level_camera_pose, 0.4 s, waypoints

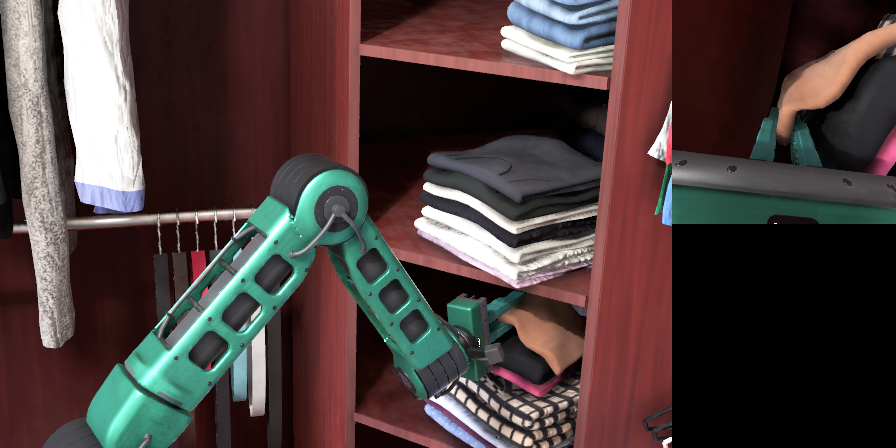R 313 766 1621, 65 -6 75, 13 99 -4, 17. Camera 1009, 0 36 93, 100 -1 0
R578692655565494575513599496017

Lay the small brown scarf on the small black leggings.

R573694658565501576502600497000
